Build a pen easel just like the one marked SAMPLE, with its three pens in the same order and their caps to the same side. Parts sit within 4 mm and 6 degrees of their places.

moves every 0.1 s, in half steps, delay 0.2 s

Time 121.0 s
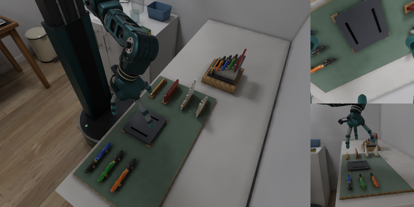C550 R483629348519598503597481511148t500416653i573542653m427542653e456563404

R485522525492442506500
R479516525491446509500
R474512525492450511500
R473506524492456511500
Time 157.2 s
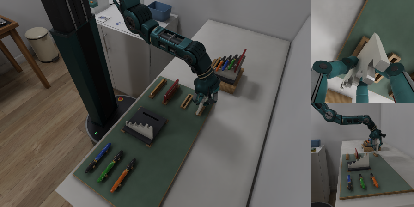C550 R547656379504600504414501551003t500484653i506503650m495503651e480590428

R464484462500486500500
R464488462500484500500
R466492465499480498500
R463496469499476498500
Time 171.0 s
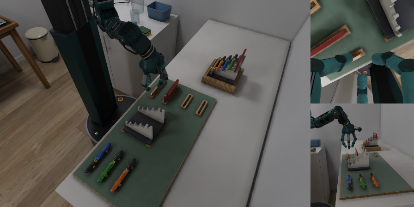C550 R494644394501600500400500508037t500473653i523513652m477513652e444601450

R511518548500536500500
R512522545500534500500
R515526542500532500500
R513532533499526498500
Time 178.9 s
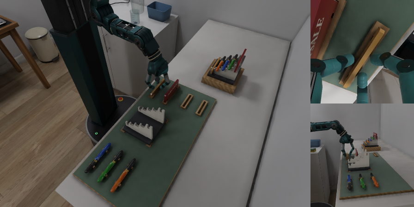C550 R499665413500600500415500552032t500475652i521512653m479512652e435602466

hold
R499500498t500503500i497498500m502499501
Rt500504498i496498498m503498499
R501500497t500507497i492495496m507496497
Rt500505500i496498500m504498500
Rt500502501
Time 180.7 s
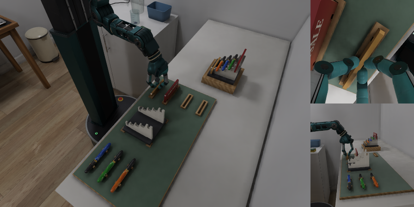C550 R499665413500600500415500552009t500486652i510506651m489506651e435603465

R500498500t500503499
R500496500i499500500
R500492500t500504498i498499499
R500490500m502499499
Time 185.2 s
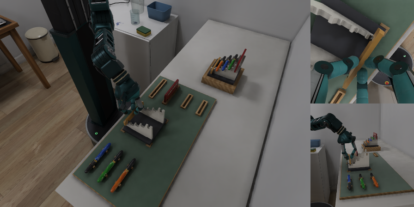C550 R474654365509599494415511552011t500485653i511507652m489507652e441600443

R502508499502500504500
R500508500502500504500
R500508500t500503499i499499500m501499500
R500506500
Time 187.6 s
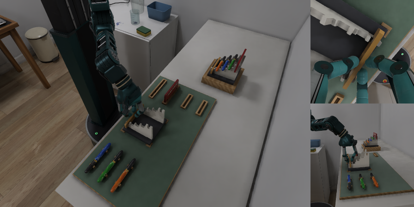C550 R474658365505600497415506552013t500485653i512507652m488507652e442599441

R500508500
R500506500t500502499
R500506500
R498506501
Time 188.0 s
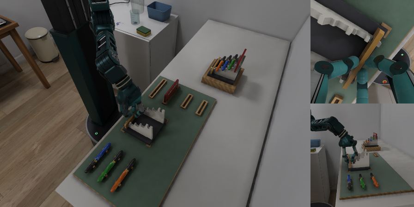C550 R474659365504600496415506552012t500485653i512507652m488507652e442599441

R500506500m499500500
R500504500
R500502500t500502499i501500500
hold
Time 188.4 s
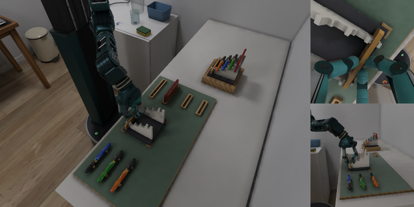C550 R474661365504600496415506552012t500485653i512507652m488507652e442599441

hold
Rt500501500
Rt500500501
Rt500499500m499501500
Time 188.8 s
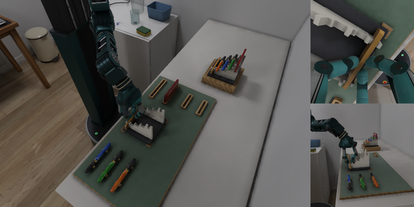C550 R474661365505600496415506552013t500485653i512507652m488507652e442599441

Rt500498499i501501500m498501500
Rt500497499i502501500m497502500
Rt500497500i503502500m497502500
Rt500493500i507504500m493504500
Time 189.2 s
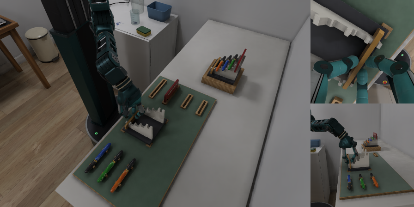C550 R474661365504600496415506552015t500483653i513507652m487508652e442599441

hold
Ri505503500
hold
hold
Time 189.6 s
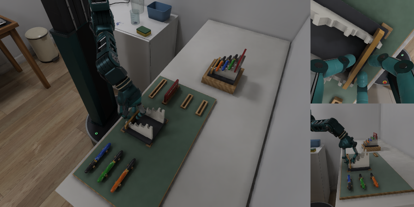C550 R474661365504600496415506552028t500477653i518511652m481511652e442599441

hold
R500490500
R500478500t500499500i501501501
R498462501
R497452499i501501500m499501500
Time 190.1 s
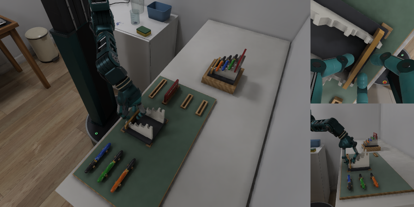C550 R474660365504600496415506552032t500476653i521512652m479512652e442599441

R498444492
R496442482t500499500
R493444470503502501500
R491448462504502503500
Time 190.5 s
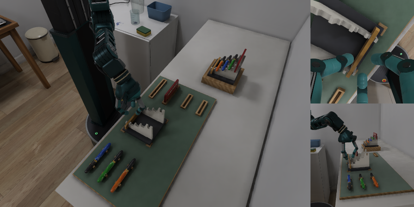C550 R474651365505600495415506552034t500475653i522513652m478513652e441599441

R492450455
R493454452502500504500i501501500m499501500
R492458451
R490460450503500501500
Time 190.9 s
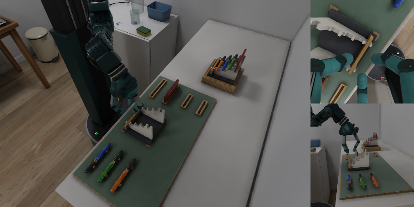C550 R472640358503600497415505553035t500474653i522513652m478513652e443596432

R491464449503500501500
R494466445501500502500t500499500
R496468444501500502500
R495468443501500502500
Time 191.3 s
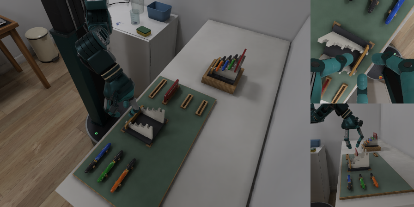C550 R470631347502600498415503553036t500474653i523513652m477513652e443590420

R498470444
R498472444
R497476442501500502500
R498480439
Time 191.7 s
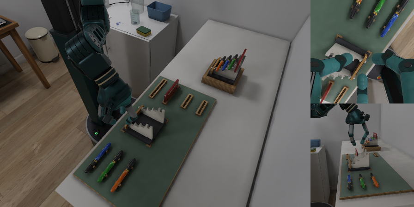C550 R469625335501600499415501553037t500473653i523513652m477513652e444581409

R499486445
R499490452
R500492462
R501494473
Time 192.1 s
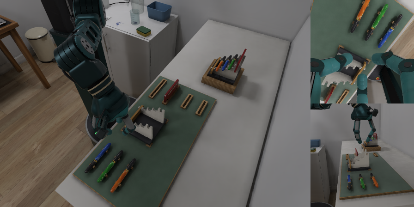C550 R469621323500600500415500553037t500473653i523513652m477513652e445570397

hold
R500498496
hold
hold
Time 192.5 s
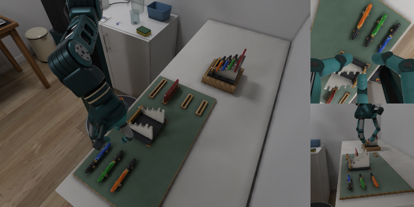C550 R469620317500600500415500553037t500473653i523513652m477513652e445562392

hold
R501500502
B500500498
R504500503 B500500497
R504500503500498500500 B500500495
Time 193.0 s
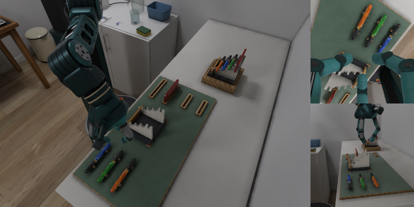C550 R469620317500600500415500553037t500473653i523513652m477513652e445562392

R505500502 B500500495
R507500501 B501500493
R511498504500498500500 B501500492
R513500505 B500500491
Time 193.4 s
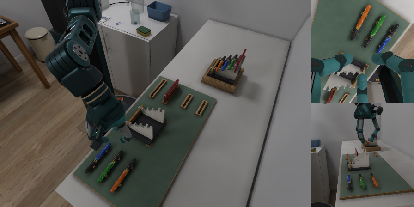C550 R468620317500600500415500553037t500473653i523513652m477513652e445562392

R516500506500496500500 B500500490
R517500508500496500500 B501500490
R519500509500496500500 B501500488
R524500509500496500500 B500500487
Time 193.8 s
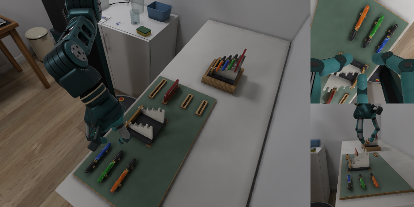C550 R467620316500600500415500553037t500473653i523513652m477513652e444563392

R524498509500496500500 B500500486
R527500510500494500500 B501500485
R529500511500494500500 B501500484
R532500512500494500500 B501500483
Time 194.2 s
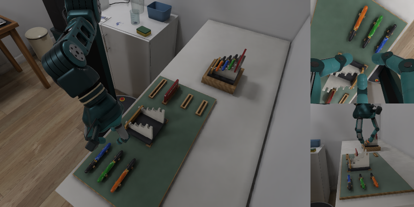C550 R466620316500600500416500554037t500473653i523513652m477513652e444564392

R535500512500494500500 B501500482
R535500512500494500500 B501500481
R536500512500494500500 B501500481
R539500513500492500500 B501500480
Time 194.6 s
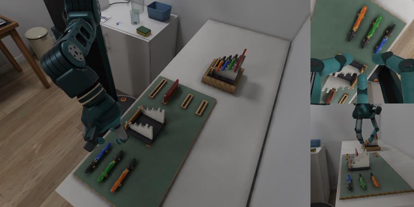C550 R465620316500600500416500555037t500473653i523513652m477513652e443565391

R541500516500492500500 B501500479
R543500515500492500500 B501500478
R543500515502492499500 B501500478
R545500516502490499500 B501500478
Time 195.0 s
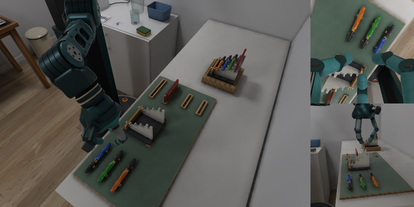C550 R464620316500600499416500555037t500473653i523513652m477513652e443566391

R548500517500490500500 B501500477
R550500516500492500500 B501500476
R548498517500492500500 B501500475
R549498519500490500500 B501500475
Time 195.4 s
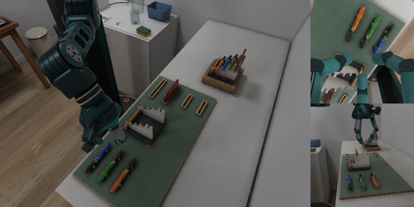C550 R464620316500600500416500555037t500473653i523513652m477513652e443568391

R551500518500490500500 B502500475
R552502517500490500500 B502500475
R555500518500490500500 B501500474
R555500518500490500500 B501500474
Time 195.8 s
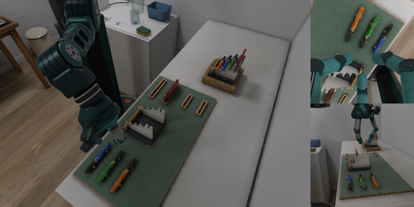C550 R464620316499600500417500555037t500473653i523513652m477513652e442569391

R553500519499490498500 B501500474
R553500519499490498500 B501500474
R554500521502490499500 B501500473
R558498519502488499500 B502500474
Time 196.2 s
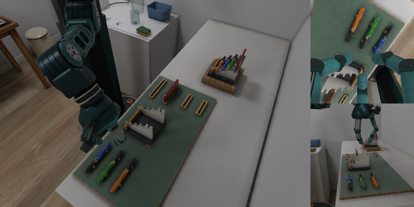C550 R464620316500600499417500556037t500473653i523513652m477513652e442571391

R557500517500488500500 B502500474
R557500517500490500500 B501500474
R556500520500490500500 B501500474
R554498521500490500500 B501500474
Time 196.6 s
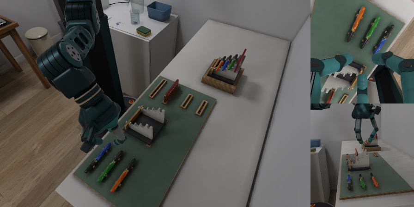C550 R464620316500600500417500555037t500473653i523513652m477513652e441572390

R554500521500490500500 B501500474
R555502518500490500500 B501500475
R555500518500488500500 B501500476
R555500518500488500500 B501500476
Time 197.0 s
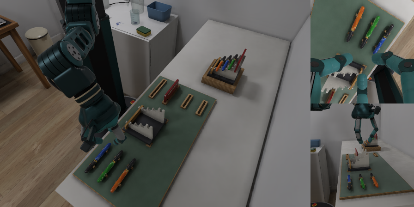C550 R464620316500600500417500555037t500473653i523513652m477513652e441573390

R553500519500490500500 B501500476
R551500520502490499500 B502500476
R551498518501490497500 B502500477
R550500516499490498500 B501500477
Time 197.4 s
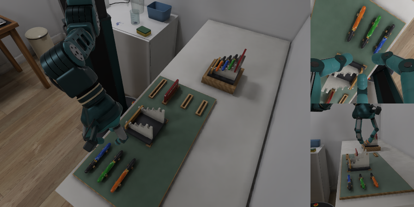C550 R465620316499600500416500555037t500473653i523513652m477513652e441574390

R550500516500492500500 B501500478
R548500517500492500500 B501500479
R548500517500490500500 B501500480
R545502516500490500500 B501500481
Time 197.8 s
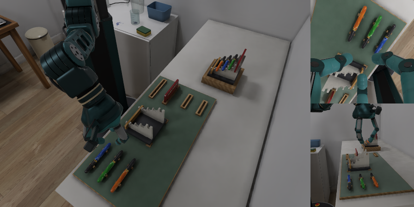C550 R466620316500600500416500555037t500473653i523513652m477513652e440575390

R543500515500492500500 B501500482
R542500514500492500500 B501500482
R539498513500492500500 B500500483
R537498513500494500500 B500500484
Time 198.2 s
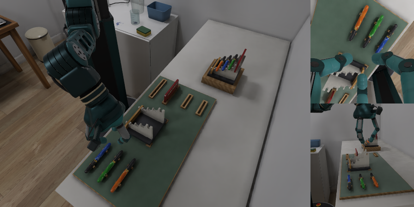C550 R467620317500600500416500554037t500473653i523513652m477513652e440576390

R535500514500494500500 B501500485
R535500512500494500500 B501500486
R534500511500494500500 B501500487
R531500510500494500500 B500500488
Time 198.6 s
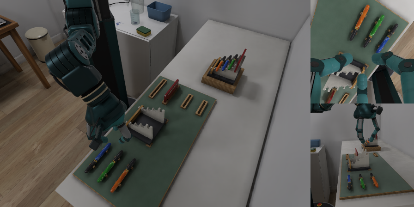C550 R468620317499600500415500553037t500473653i523513652m477513652e440576390

R527500510500494500500 B501500489
R525500510499494498500 B500500490
R524500509 B500500491
R521500508502496499500 B500500492
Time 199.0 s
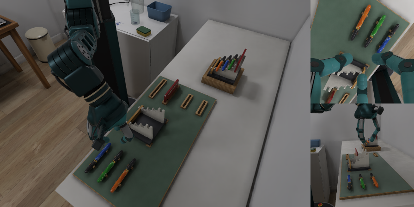C550 R469620317499600500415500553037t500473653i523513652m477513652e441576390

R519500507 B501500494
R518500505500496500500 B501500495
R516500506 B500500496
R511500504500498500500 B500500497
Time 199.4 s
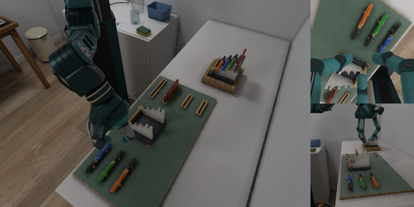C550 R470620318500600500415500552037t500473653i523513652m477513652e441576389

R509500505500498500500
R508498503
R505500502
R504500500
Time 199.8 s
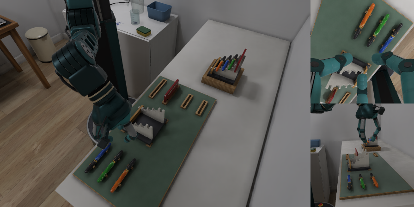C550 R471620318500600500414500551037t500473653i523513652m477513652e441577390

R503500501500498500500
hold
hold
hold
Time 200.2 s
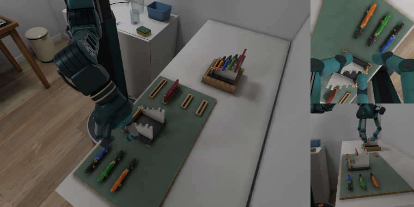C550 R472620318500600500414500550037t500473653i523513652m477513652e442577390

R500504500
R500514500e500514500
R500528500e500530500
R500540500e500542500
R500550500e501546502
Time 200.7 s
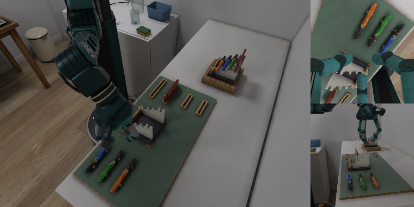C550 R472622318500600500414500550037t500473653i523513652m477513652e442578390

R500554500e501546502
R500550500e501544502
R500542500e500542500
R500540500e500542500
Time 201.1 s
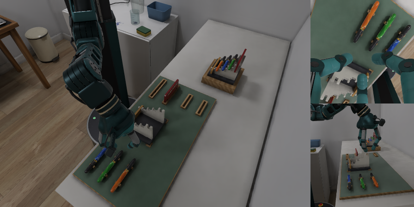C550 R472632318500600500414500550037t500473653i523513652m477513652e442587390

R500542500e500544500
R500546500e500544500
R500544500e500544500
R501544502e500544500
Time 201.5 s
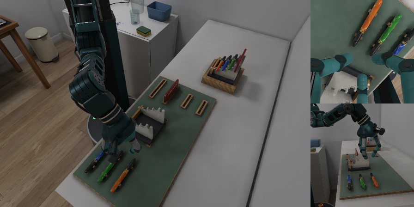C550 R472641318500600500414500550037t500473653i523513652m477513652e442596390

R501542502e500544500
R500542500e500544500
R500538500e499542498
R500528500e501538497
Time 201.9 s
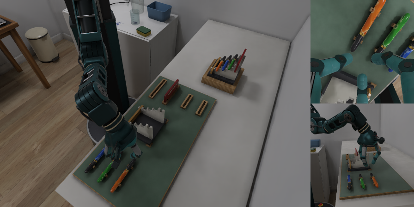C550 R472651318500600500414500550037t500473653i523513652m477513652e442605390

Re501522497
hold
hold
hold
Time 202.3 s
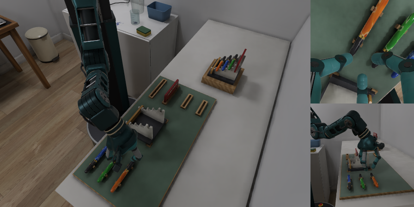C550 R472655318500600500414500550037t500473653i523513652m477513652e442612390

hold
R497506495
R494510487
R492512479
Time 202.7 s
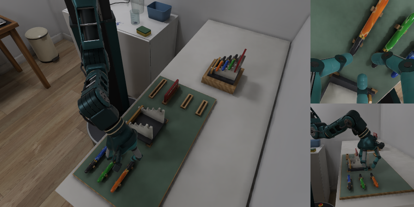C550 R472655318500600500414500550037t500473653i523513652m477513652e442612390

R492514473500502500500
R489516468
R489518468
R490516469
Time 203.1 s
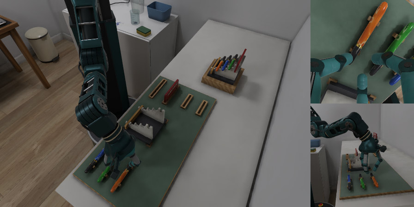C550 R471658314500600500414500551037t500473653i523513652m477513652e441609387

R494514472499502498500
R495510480
R496508486
hold
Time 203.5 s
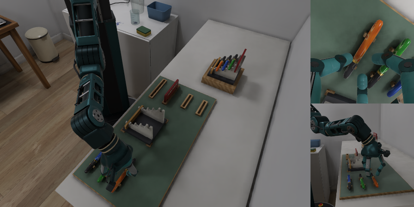C550 R469661307500600500415500552037t500473653i523513652m477513652e441603382

hold
hold
R502502499
R502506499
R501510497
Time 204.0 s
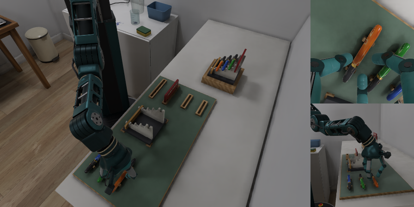C550 R468662306501600500415501552037t500473653i523513652m477513652e441601380

R499514498501500502500
R499514498
R502514499498500501500
R502512499
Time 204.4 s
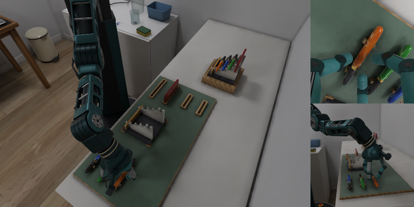C550 R468664306500600500415500552037t500473653i523513652m477513652e441600379

R501510497
hold
hold
hold
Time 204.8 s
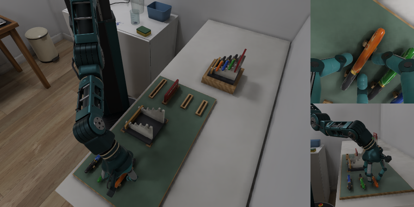C550 R469666305500600499415500552037t500473653i523513652m477513652e441599379

Rt500502500i499499500m501499500
Rt500505498i494497498m505497498
Rt500502500i499499500m501500500
R500502500t500504499i495497499m504498499
Rt500500501i500500501m500500501
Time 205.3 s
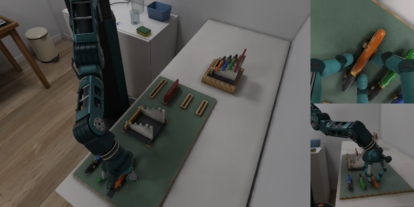C550 R469666305500600499415500552033t500475652i522512652m478513652e441599379

Rt500504501i497498501m502499501
Ri497498501m502499501
Rt500505500m503498500
Rt500502499i498499499m501499499
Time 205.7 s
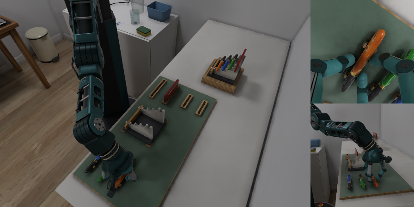C550 R469667305500600499415500552028t500478653i519511652m480512652e441599379

Rt500505498i494497497m505497498
Rt500508496i490494495m509495496
Rt500509496i490494495m510494496
Rt500509496
